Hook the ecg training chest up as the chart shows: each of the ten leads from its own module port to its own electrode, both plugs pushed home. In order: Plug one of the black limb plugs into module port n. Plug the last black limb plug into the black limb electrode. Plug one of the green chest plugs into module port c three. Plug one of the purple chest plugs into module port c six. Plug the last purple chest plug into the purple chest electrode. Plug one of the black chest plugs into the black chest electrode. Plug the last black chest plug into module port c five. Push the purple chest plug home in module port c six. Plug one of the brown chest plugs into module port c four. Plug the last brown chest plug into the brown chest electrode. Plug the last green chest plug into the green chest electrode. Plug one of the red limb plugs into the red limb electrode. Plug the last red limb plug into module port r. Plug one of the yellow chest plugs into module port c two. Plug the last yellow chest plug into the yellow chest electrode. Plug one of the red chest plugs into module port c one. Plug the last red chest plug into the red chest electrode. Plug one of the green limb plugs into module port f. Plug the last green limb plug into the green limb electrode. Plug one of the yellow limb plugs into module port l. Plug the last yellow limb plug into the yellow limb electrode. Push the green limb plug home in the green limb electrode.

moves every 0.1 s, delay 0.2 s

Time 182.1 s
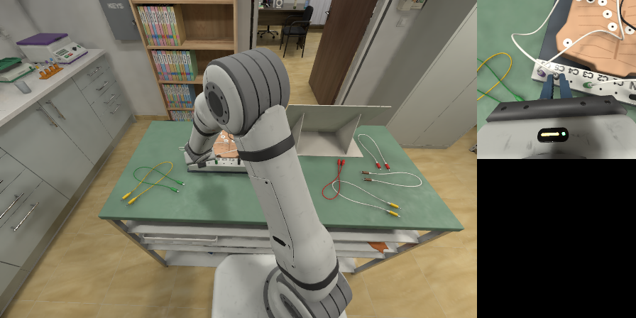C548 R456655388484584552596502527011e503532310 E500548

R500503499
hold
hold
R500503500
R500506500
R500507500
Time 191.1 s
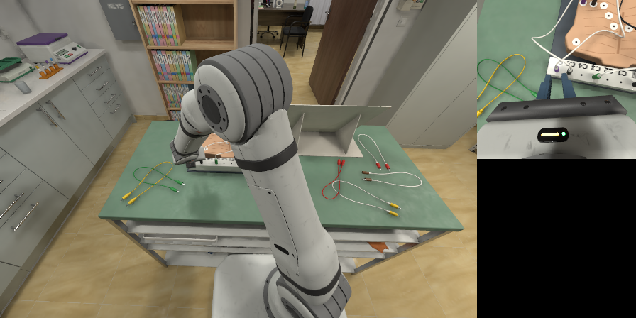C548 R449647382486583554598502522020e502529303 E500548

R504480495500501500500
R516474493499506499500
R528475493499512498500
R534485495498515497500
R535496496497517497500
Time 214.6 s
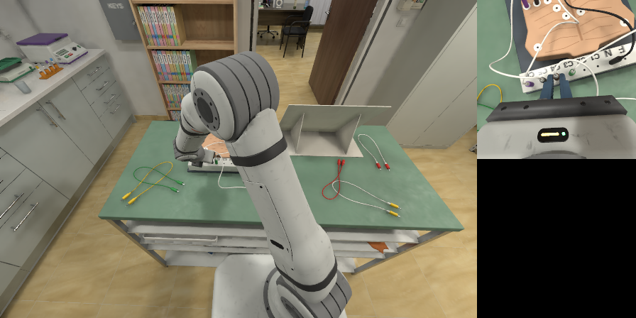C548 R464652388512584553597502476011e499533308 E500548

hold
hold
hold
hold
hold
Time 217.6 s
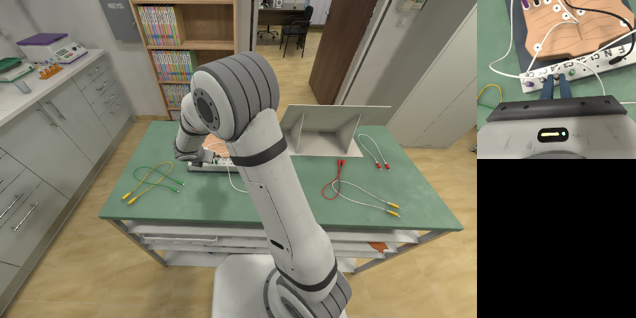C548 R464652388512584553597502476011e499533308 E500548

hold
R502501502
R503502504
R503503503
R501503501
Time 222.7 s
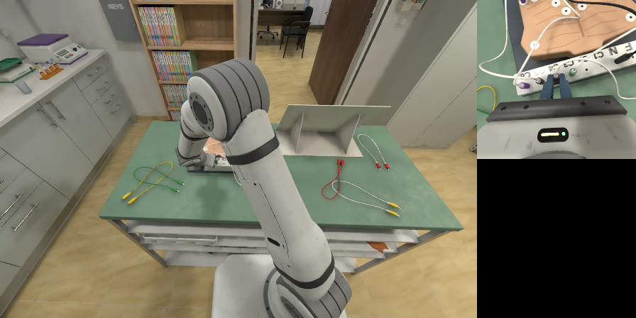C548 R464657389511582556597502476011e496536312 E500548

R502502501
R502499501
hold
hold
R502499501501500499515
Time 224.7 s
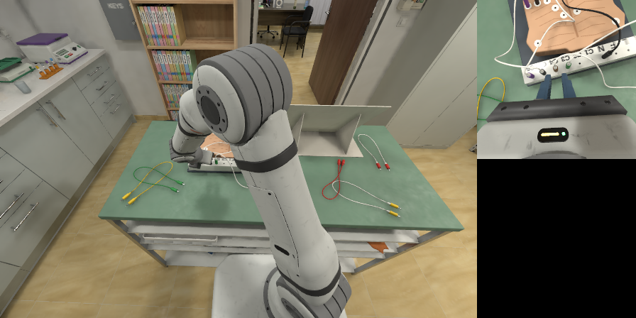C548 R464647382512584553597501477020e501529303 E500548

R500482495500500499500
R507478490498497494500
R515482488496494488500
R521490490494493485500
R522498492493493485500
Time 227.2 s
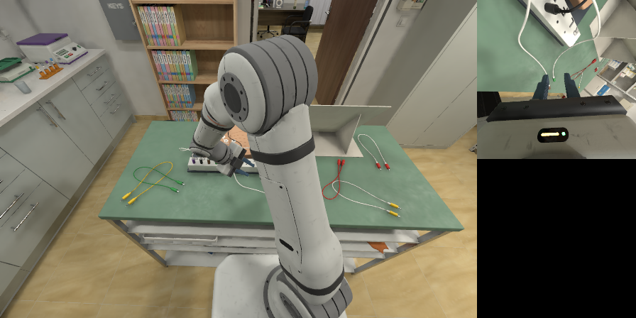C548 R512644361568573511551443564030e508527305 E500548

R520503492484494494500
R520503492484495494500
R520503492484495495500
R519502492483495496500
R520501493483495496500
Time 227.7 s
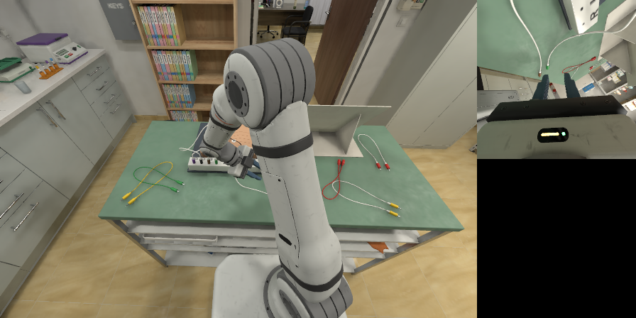C548 R522645357574567499539458582030e510529309 E500548

R519500494484495496500
R520501494483496497500
R519505494483496498500
R516514495486497498500
R512522496490498498500
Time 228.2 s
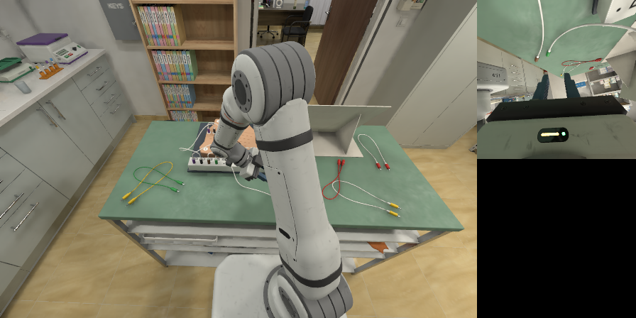C548 R533645352579560486529484594030e512531315 E500548

R506522499495499499500
R501518501
R499510501
hold
hold
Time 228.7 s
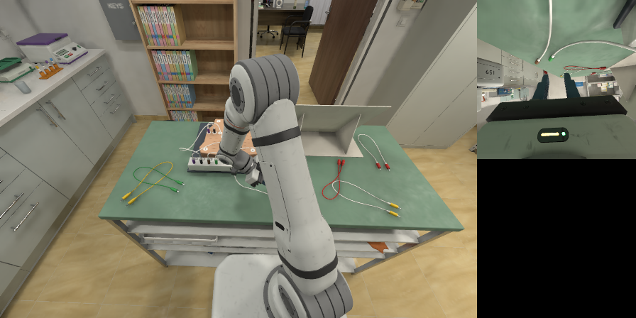C548 R538654351581555479526499597030e511538324 E500548

hold
R504502494500503500495
R508504488500507500500
R514505483500512500500
R517506480500516500500
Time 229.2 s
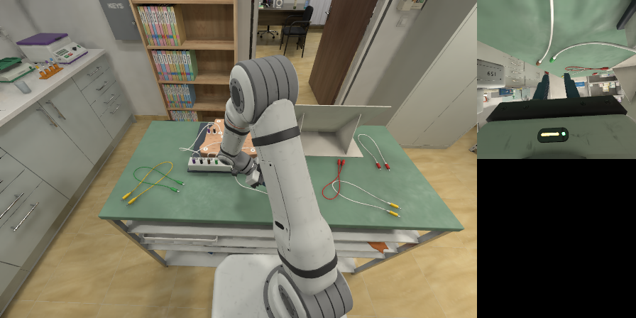C548 R539655349580555477529498596026e511539324 E500548

R518506478499518501500
R518506477499517501500
R518506477500517500500
R518507478500517500500
R518510481500516500500
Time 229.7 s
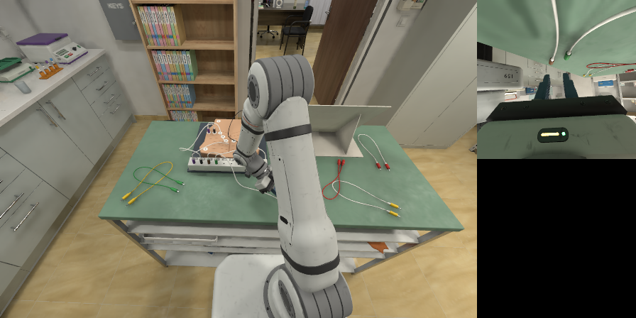C548 R547659338570555454555499583025e518540328 E500548

R515513484500513500500
R508514491500507500500
R503512497
R500508500
R500503501500500500500
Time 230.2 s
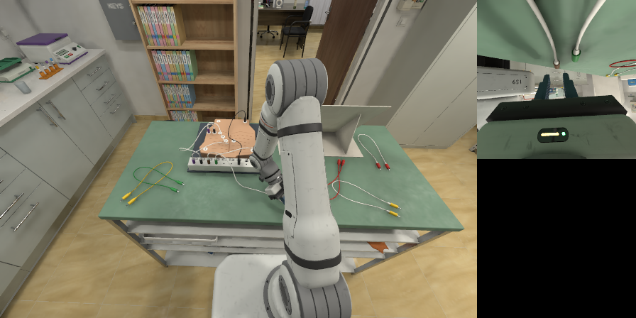C548 R554665331558555440572499569025e527543334 E500548

R500500500
hold
R500500500
R500504501
R500508501
R501510501
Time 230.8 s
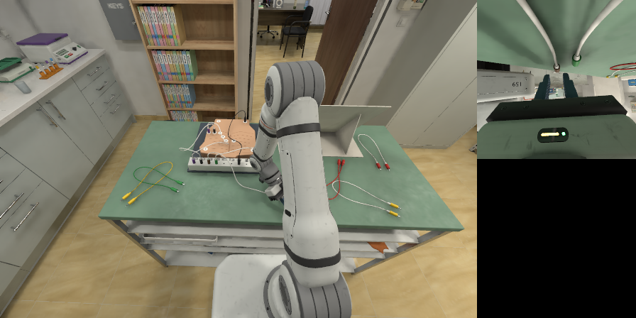C548 R554666331558555440572499569025e527544335 E500548

R502509502500501500500
R502506501
hold
hold
hold
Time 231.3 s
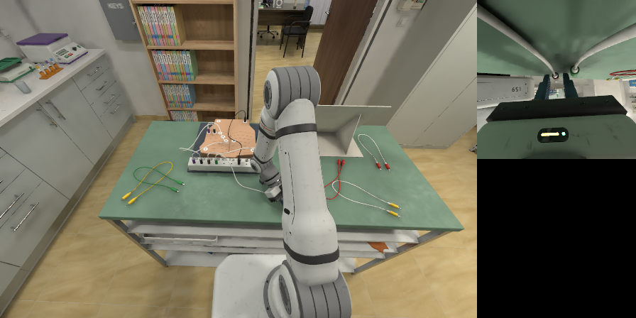C548 R555671331558555440573499569025e527548338 E500548

R500499500500500500475
hold
hold
R500500500
hold
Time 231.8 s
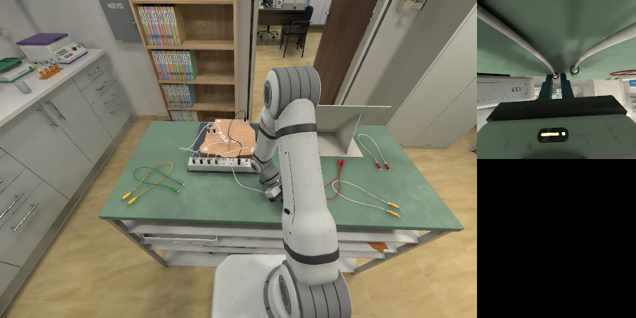C548 R555670331558555440573499569012e527548338 E500548

hold
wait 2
R497491502
R494480504
R488469508501499501500
R483462511502498502500
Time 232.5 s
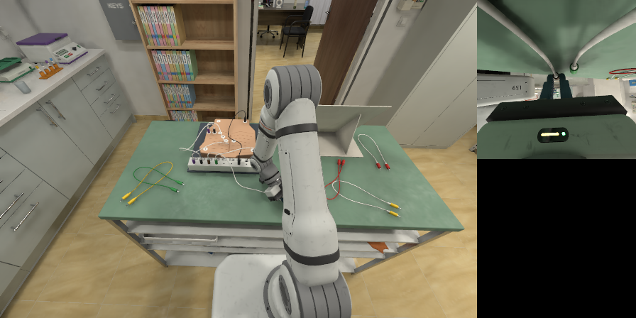C548 R554669332558555440573499569011e527547337 E500548

R478461513502497503500
R476463513502496504500
R476465514502496504500
R476466514503496504500
R476466515503496505500
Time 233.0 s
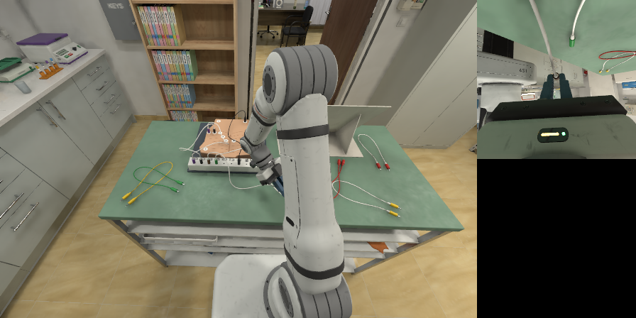C548 R543648338558561445569500573011e524535323 E500548

R475465516503496505500
R475463516503495504500
R475462516503495504500
R475463517503496505500
R475464517503496505500
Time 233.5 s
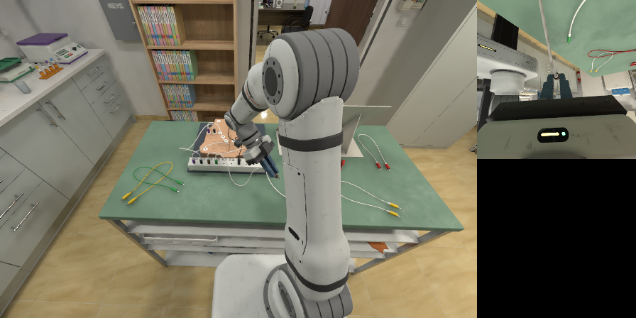C548 R530629347557568454562501578011e522527310 E500548

R474465516503496505500
R473466515504495504500
R474467515504495504500
R474467514503496505500
R475465513503496505500
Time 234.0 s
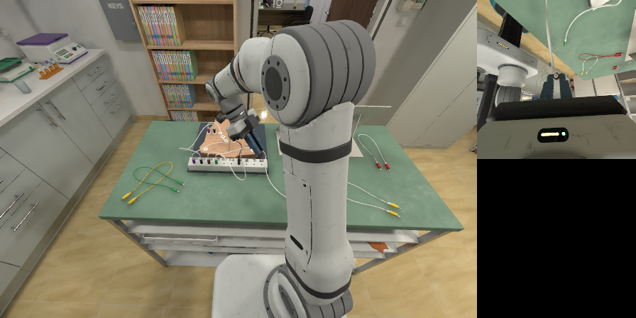C548 R516610356554576464555501584011e521523303 E500548

R475463513503495505500
R475463514503495505500
R475466518504496506500
R473474526504496507500
R471483533505496509500
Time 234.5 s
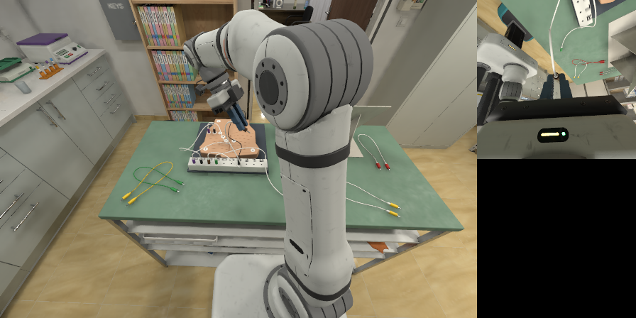C548 R502590363549583473548501588011e519523300 E500548

R471495539506497512500
R472503542506497513500
R473507542506497514500
R473507542506498514500
R474507541506498514500
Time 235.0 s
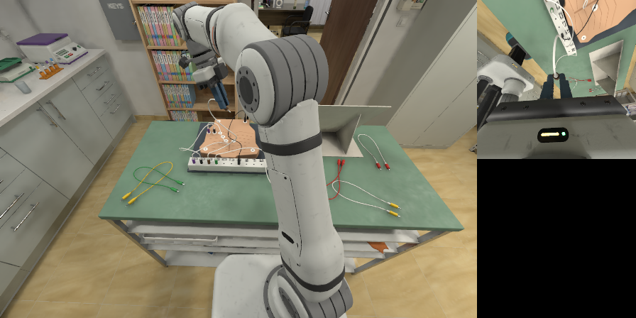C548 R487585383533593484542501591011e513528310 E500548

R475509541506498514500
R475512543507500514500
R478514543508503513500
R486517537509507511500
R493521529509511509500
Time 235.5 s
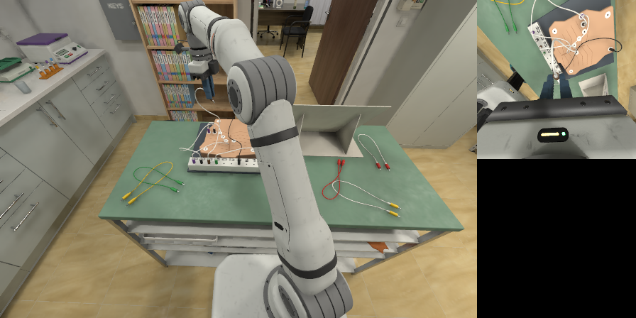C548 R473590405509599495540501592011e510539324 E500548

R500523522509515507500
R504525520508516506500
R505525518507516505500
R505525517507516504500
R504524516508516504500
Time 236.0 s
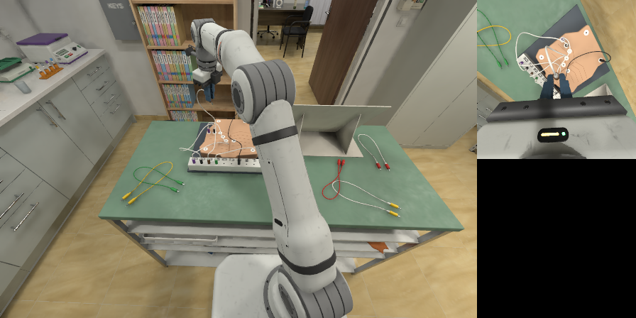C548 R470601419496599510560495580011e511542328 E500548

R504524515508516505500
R505523515507516505500
R506521516507515504500
R506520515507514504500
R504518513506512504500
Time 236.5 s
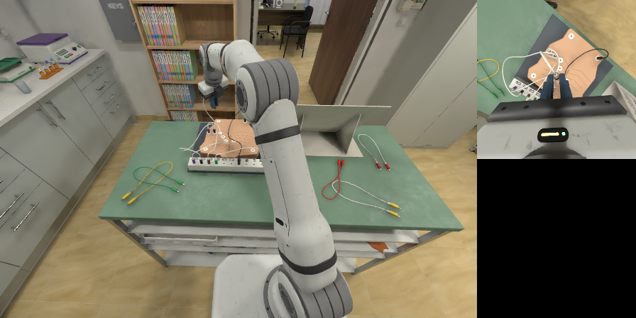C548 R472614429493597525581491557011e513542328 E500548

R503514509504509502500
R502509506503507501500
R501504503
hold
hold
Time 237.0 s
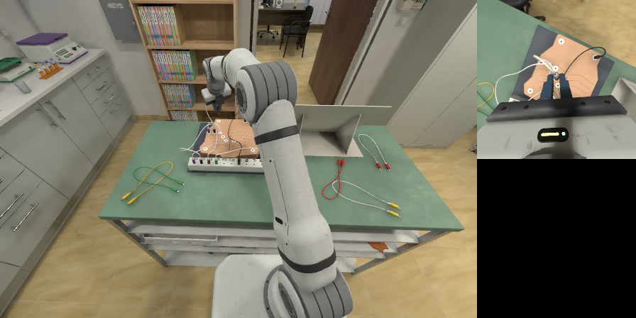C548 R474622435494594534591491541011e513543330 E500548

R502504501501503502500
R504508503503507503500
R507513504505511503500
R509516505507514504500
R510517505507516505500
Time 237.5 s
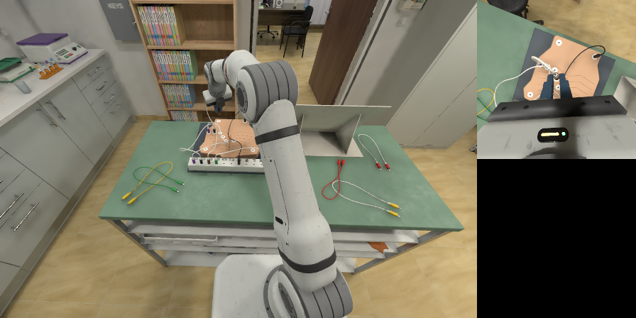C548 R475624436494593536593492536011e513543330 E500548

R510517506507516504500
R509519506507516504500
R508521505507515504500
R505522504505511503500
R502523503504508503500
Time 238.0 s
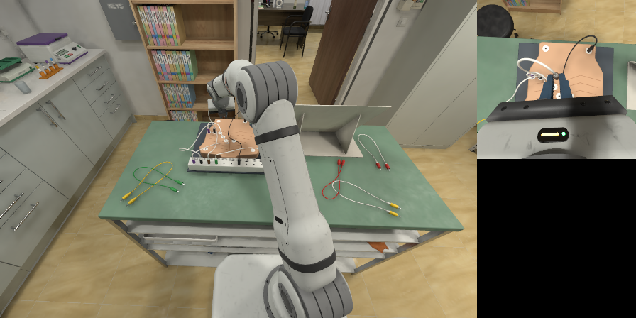C548 R480633440499587549600497508011e513543330 E500548

R501524503503507502500
R499524502502506501500
R495523501502504501500
R490520501
R486514500
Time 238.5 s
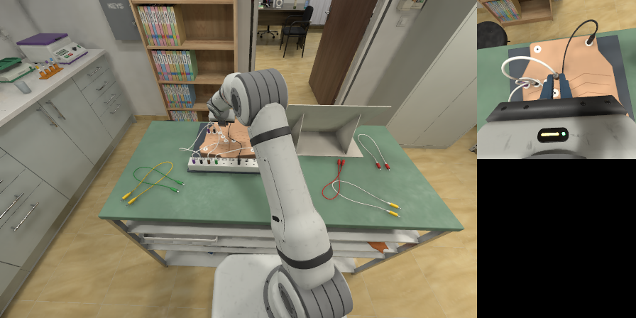C548 R481647442504584555600502491011e510548334 E500548

R484508500
R487504499
R490501499
hold
hold
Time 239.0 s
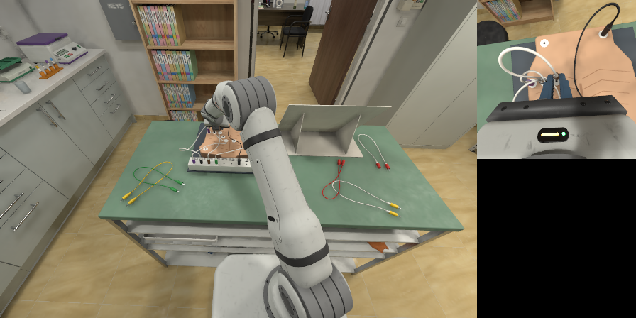C548 R474653443504583555599502490011e506553337 E500548

hold
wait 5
R501501497
R501502495
R501501496
R500501498
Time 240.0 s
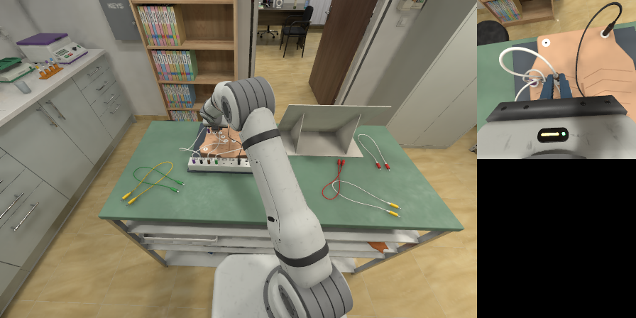C548 R473653442504583555599502490011e505553336 E500548

R500503499
R500504499
R500503500
R500503501
R500504500
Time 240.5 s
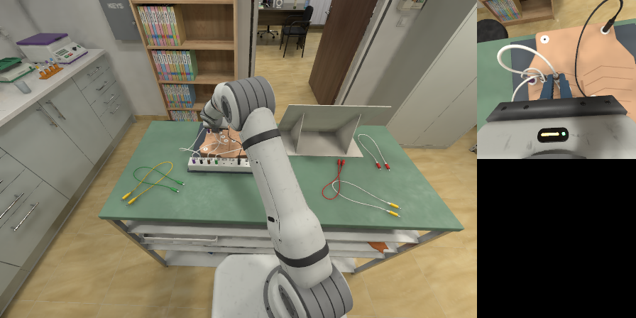C548 R474654441504583555599502490011e505553336 E500548

R500504500
hold
R500503500
hold
hold
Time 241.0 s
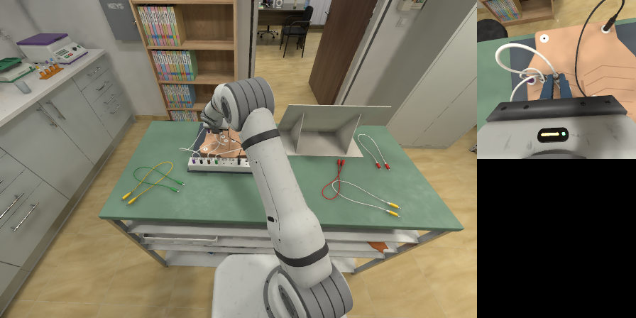C548 R474655441504583556599502490011e505553337 E500548

hold
R500504500
R500506500
R501507500
R501509500
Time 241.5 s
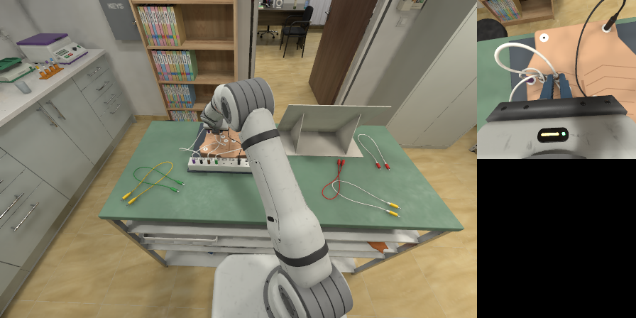C548 R474656441504583556599502490011e505554337 E500548

R501511500
R501512500
R501512500
R501513500
R501515500498501500500
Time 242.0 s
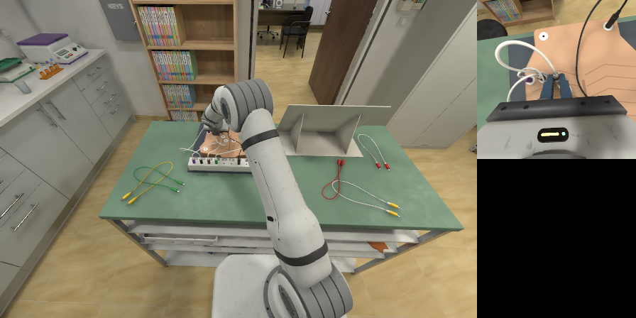C548 R474658442503582557599503490011e504555338 E500548

R501517500
hold
hold
hold
R501512500
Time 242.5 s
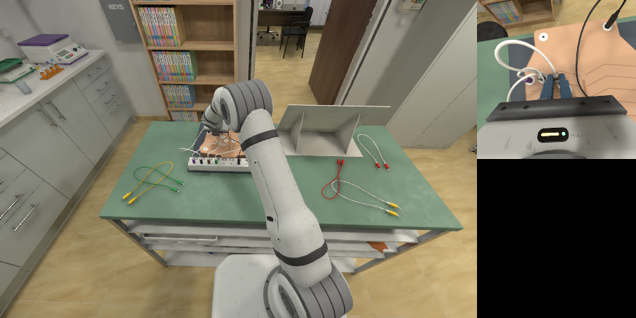C548 R473658442504582558599503490011e504555339 E500548

R501506499
R501501499
R501497499
R500496499
hold
hold
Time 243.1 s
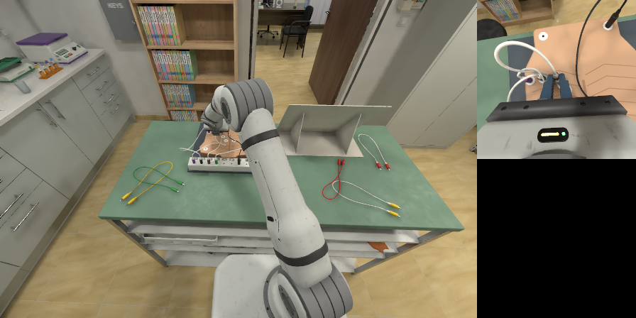C548 R474657441504583556599503490011e505554337 E500548

R500496499500500500515
R501496499501500500507
hold
R500501499500500500500
R499498498
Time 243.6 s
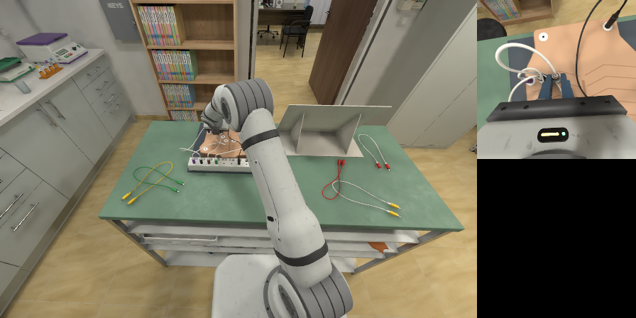C548 R474657441504583555599502489020e505554337 E500548

R498490492
R498482486
R498478483
R498479485
R499483488
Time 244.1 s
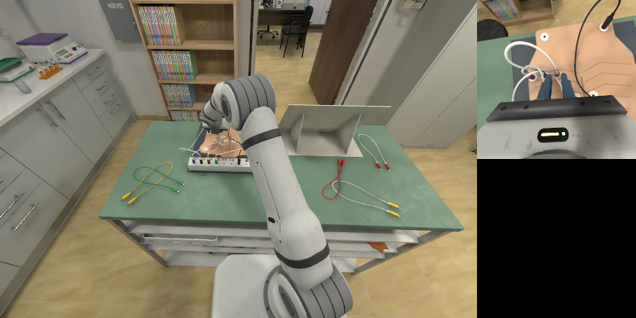C548 R473652438504583556599502489018e505550334 E500548

R500489492
R501494496
R501498499
R500499500
hold
